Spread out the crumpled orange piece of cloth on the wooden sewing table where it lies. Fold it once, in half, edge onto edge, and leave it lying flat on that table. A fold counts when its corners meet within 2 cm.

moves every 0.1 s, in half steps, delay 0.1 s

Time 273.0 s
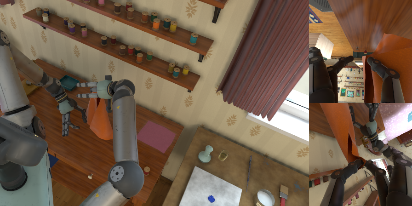C546 R470702452444562556419474448000t500494645i523578645m500506649r477578645e510665330 L446767451561570464551500586034t500527645i523402633m500475647r477398629e380647441

R526498483505490471500 L428528527499468496500
R527498481507488468500e472462491 L425530525499468496500
R526500483507488468500e472462489 L427530525499466496500i500496496
R527500483507490470500 L430530527500466498500
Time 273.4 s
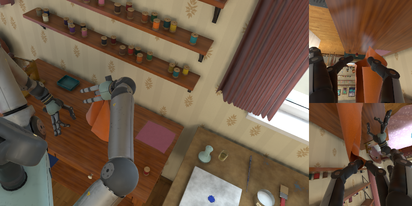C546 R476702449455571554420495440000t500494645i523578645m500506649r477578645e505658328 L431774458570568479529500596034t500527645i523402633m500475647r477398629e373651440

R520500486513478467500 L439526523500472498500
R507498493522460464500 L454520516500478498500i500494494
R499500496526452463500 L473510507500486498500
R500500498526450465500 L490502502
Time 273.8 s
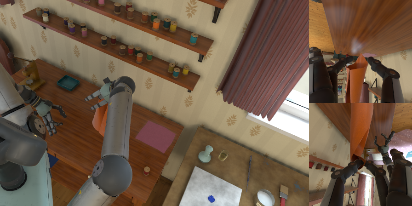C546 R479702448462575554437522426000t500494645i523578645m500506649r477578645e501652326 L420779463574567493509500600034t500527645i523402633m500475647r477398629e365656439

R500498498526448465500 Li500496496
R499498496528450463500
R497498496528450463500
R497498496526450465500 L497498496
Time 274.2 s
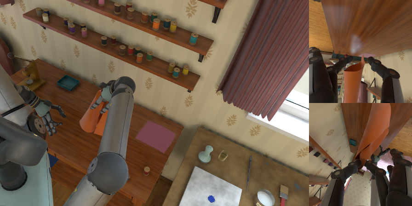C546 R479703448462575555479550416000t500494645i523578645m500506649r477578645e498649326 L419779463574567494508500600034t500527645i523401633m500475647r477398629e364657438

R499498496526450465500
R499498496528448465500e497502505 Li500496496
R497498496528448463500e501506504
R499498496526450463500
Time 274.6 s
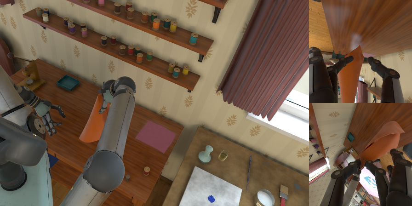C546 R479702448461574554527566429000t500494645i523578645m500506649r477578645e496648326 L419779463574567494508500600034t500527645i523402633m500475647r477398629e364657438

R499498496526450463500e501502504
R497498496528448463500 Li500496496
R497498496528448465500e501504504
R497498496526450465500e503506504
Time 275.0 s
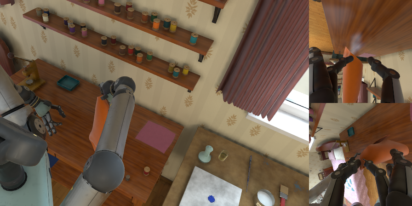C546 R479702448462575554568563462000t500494645i523578645m500506649r477578645e496648326 L419779463574567494508500600034t500527645i523402633m500475647r477398629e364657438

R499498496526450463500
R499498496528450463500e499502504 Li500496496
R497498496528448463500e505506503
R499498496526448465500
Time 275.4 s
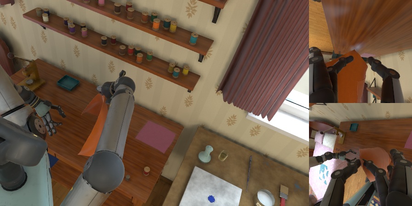C546 R479703448462575555590544503000t500494645i523578645m500506649r477578645e496648326 L419779463574567494508500600034t500527645i523402633m500475647r477398629e364657438

R500498498526450465500e499500504
R497498496528450463500 Li500496496
R497498496524454465500e498502502
R497498496519462472500
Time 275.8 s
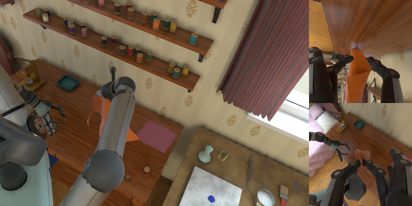C546 R479703448462575555589513544000t500494645i523578645m500506649r477578645e495648326 L419779463574567494508500600034t500527645i523403634m500475647r477398629e364657439

R499496496517470479500
R499498496511478484500e503504504
R499498496506488491500 Li500496496
hold
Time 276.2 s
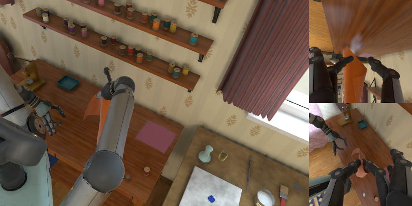C546 R479702448462575554578495562000t500494645i523578645m500506649r477578645e496648326 L419779463574567494508500600034t500527645i523403634m500475647r477398629e364657438

hold
hold
Li500496497
hold
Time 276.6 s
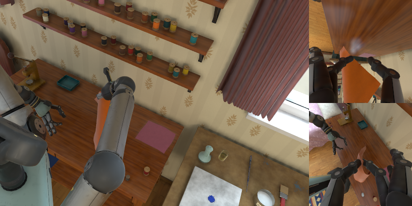C546 R479702448462575554578494563000t500494645i523578645m500506649r477578645e496648326 L419779463574567494508500600034t500527645i523403634m500475647r477398629e364657438

hold
Li500496496
Li500496497
hold
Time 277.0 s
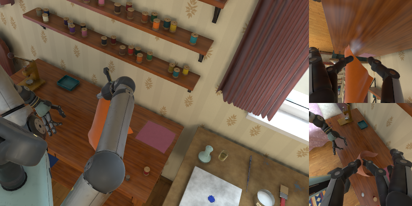C546 R479702448462575554578494562000t500494645i523578645m500506649r477578645e496648326 L419779463574567494508500600034t500527645i523400632m500475647r477398629e364657438

hold
hold
hold
hold
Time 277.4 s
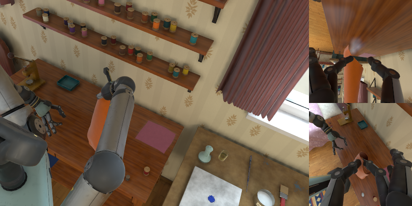C546 R479702448462575554578494562000t500494645i523578645m500506649r477578645e496648326 L419779463574567494508500600034t500527645i523397629m500475647r477398629e364657438

hold
hold
hold
hold
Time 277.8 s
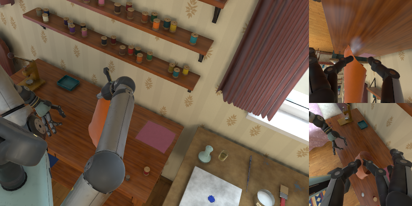C546 R479702448462575554578494562000t500494645i523578645m500506649r477578645e496648326 L419779463574567494508500600034t500527645i523397629m500475647r477398629e364657438

hold
hold
hold
hold
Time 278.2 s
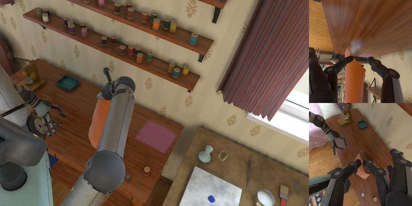C546 R479702448462575554578494562000t500494645i523578645m500506649r477578645e496648326 L419779463574567494508500600034t500527645i523397629m500475647r477398629e364657438

hold
hold
hold
hold
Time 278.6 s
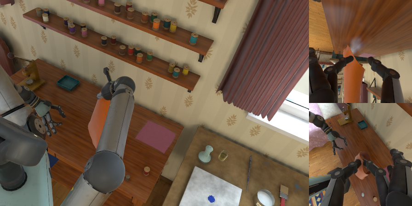C546 R479702448462575554578494562000t500494645i523578645m500506649r477578645e496648326 L419779463574567494508500600034t500527645i523397629m500475647r477398629e364657438

hold
hold
hold
hold
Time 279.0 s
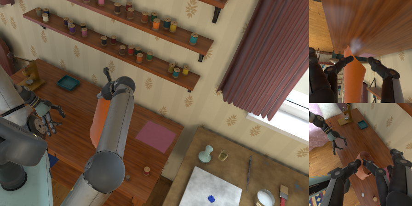C546 R479702448462575554578494562000t500494645i523578645m500506649r477578645e496648326 L419779463574567494508500600034t500527645i523397629m500475647r477398629e364657438

hold
hold
hold
hold
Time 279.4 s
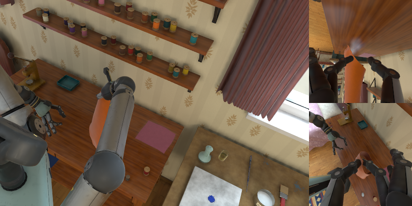C546 R479702448462575554578494562000t500494645i523578645m500506649r477578645e496648326 L419779463574567494508500600034t500527645i523397629m500475647r477398629e364657438

hold
hold
hold
hold
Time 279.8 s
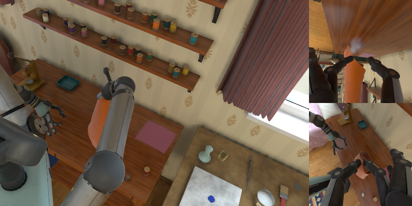C546 R479702448462575554578494562000t500494645i523578645m500506649r477578645e496648326 L419779463574567494508500600034t500527645i523397629m500475647r477398629e364657438

hold
hold
hold
hold
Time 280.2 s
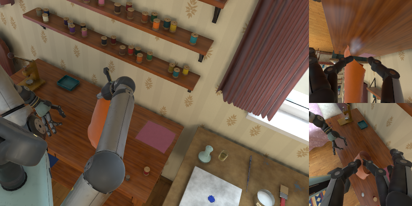C546 R479702448462575554578494562000t500494645i523578645m500506649r477578645e496648326 L419779463574567494508500600034t500527645i523397629m500475647r477398629e364657438

hold
hold
hold
hold
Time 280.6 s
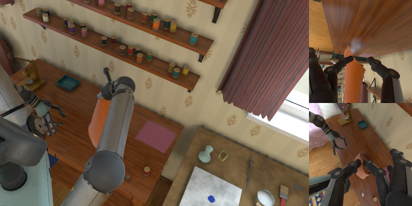C546 R479702448462575554578494562000t500494645i523578645m500506649r477578645e496648326 L419779463574567494508500600034t500527645i523397629m500475647r477398629e364657438

hold
hold
hold
hold
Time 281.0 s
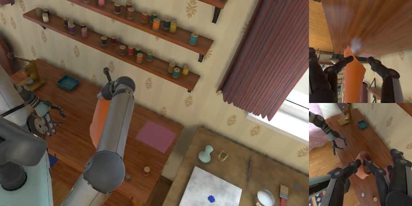C546 R479702448462575554578494562000t500494645i523578645m500506649r477578645e496648326 L419779463574567494508500600034t500527645i523397629m500475647r477398629e364657438

hold
hold
hold
hold
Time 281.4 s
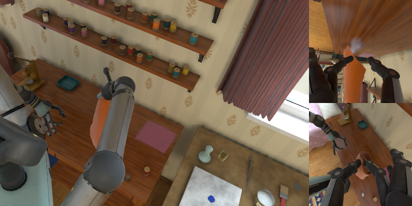C546 R479702448462575554578494562000t500494645i523578645m500506649r477578645e496648326 L419779463574567494508500600034t500527645i523397629m500475647r477398629e364657438

hold
hold
hold
hold
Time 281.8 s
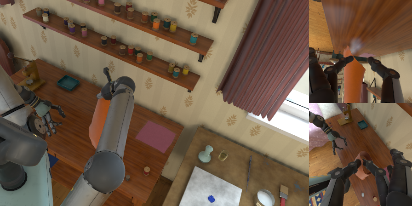C546 R479702448462575554578494562000t500494645i523578645m500506649r477578645e496648326 L419779463574567494508500600034t500527645i523397629m500475647r477398629e364657438

hold
hold
hold
hold
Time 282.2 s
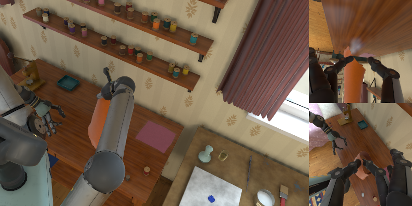C546 R479702448462575554578494562000t500494645i523578645m500506649r477578645e496648326 L419779463574567494508500600034t500527645i523397629m500475647r477398629e364657438

hold
hold
hold
hold
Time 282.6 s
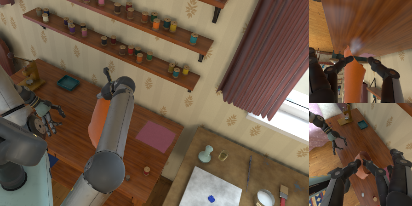C546 R479702448462575554578494562000t500494645i523578645m500506649r477578645e496648326 L419779463574567494508500600034t500527645i523397629m500475647r477398629e364657438

hold
hold
hold
hold
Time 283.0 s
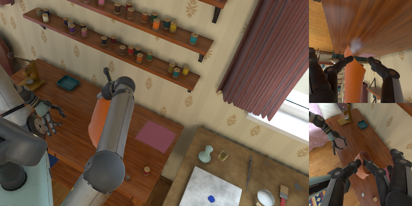C546 R479702448462575554578494562000t500494645i523578645m500506649r477578645e496648326 L419779463574567494508500600034t500527645i523397629m500475647r477398629e364657438

hold
hold
hold
hold
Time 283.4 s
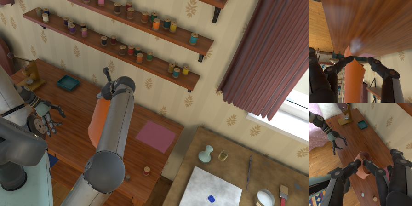C546 R479702448462575554578494562000t500494645i523578645m500506649r477578645e496648326 L419779463574567494508500600034t500527645i523397629m500475647r477398629e364657438

hold
hold
hold
hold
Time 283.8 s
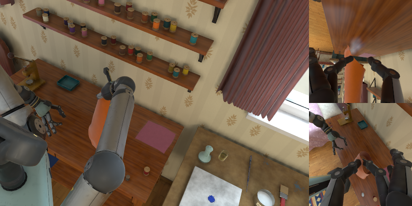C546 R479702448462575554578494562000t500494645i523578645m500506649r477578645e496648326 L419779463574567494508500600034t500527645i523397629m500475647r477398629e364657438

hold
hold
hold
hold
hold
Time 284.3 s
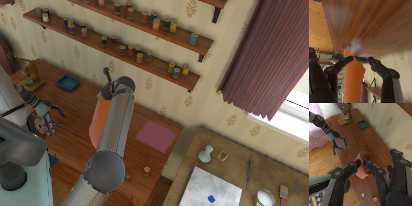C546 R479702448462575554578494562000t500494645i523578645m500506649r477578645e496648326 L419779463574567494508500600034t500527645i523397629m500475647r477398629e364657438

hold
hold
hold
hold
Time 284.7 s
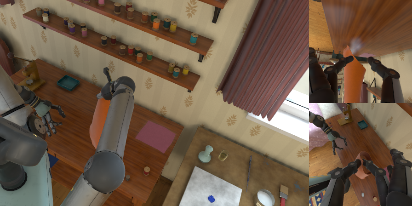C546 R479702448462575554578494562000t500494645i523578645m500506649r477578645e496648326 L419779463574567494508500600034t500527645i523397629m500475647r477398629e364657438

hold
hold
hold
hold
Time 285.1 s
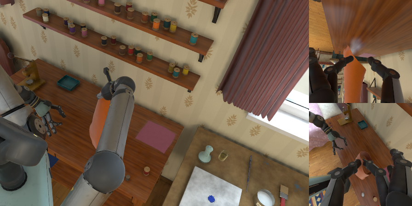C546 R479702448462575554578494562000t500494645i523578645m500506649r477578645e496648326 L419779463574567494508500600034t500527645i523397629m500475647r477398629e364657438

hold
R498500498503504506500
R496500501506510511500
R496498503509518517500
R495498505512522520500
